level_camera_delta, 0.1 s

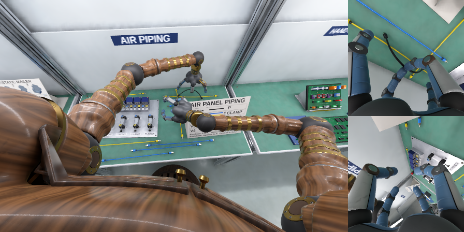R -29 593 414, -59 48 65, -67 16 -73, 69, tips 0 -44 178, 45 0 179, 0 44 179, -45 0 179. L 145 740 682, 0 100 0, -13 0 -99, 0, tips 0 7 164, 115 0 177, -1 -10 163, -116 0 177. Base. Camera 870, 0 86 50, 100 0 0

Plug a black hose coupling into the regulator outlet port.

R500500500500500500501t500500500i500500500m500500500r500500500 L500500500t500481482i500500500m501527475r500500500 B500500500
